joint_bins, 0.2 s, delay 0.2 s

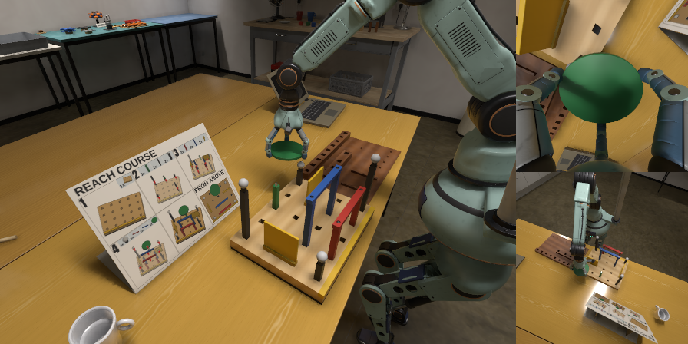R joints -16 30 98 -4 44 19, 479 140 886, 0 0 -100, 100 -1 0, 113, tips 0 -67 147, 56 31 147, -55 30 147. Torso joints 248. Base. Camera 90 865 1373, 47 -67 -58, -82 -57 -1

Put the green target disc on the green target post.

109 128 124 125 133 149 177 128 128 128 128 128 128 128 128 128 128 128 128 128
